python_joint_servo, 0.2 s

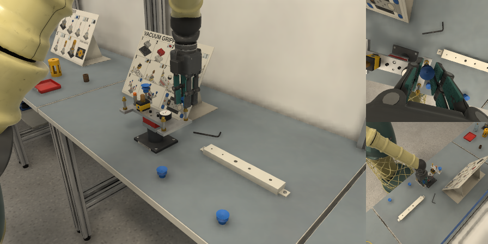R joints 145 18 14 112 -35 -41 45, 689 -223 180, 0 0 -100, -26 -96 0, 28. Torso joints 642. Camera -61 -647 576, 76 44 -48, 50 -87 -1
arm.servo_j([2.526, 0.306, 0.238, 1.956, -0.614, -0.709, 0.783])
arm.gripper.move(0.028)
torso.move(0.642)

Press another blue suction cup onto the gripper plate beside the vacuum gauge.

arm.servo_j([2.520, 0.302, 0.238, 1.955, -0.614, -0.703, 0.784])
arm.gripper.move(0.000)
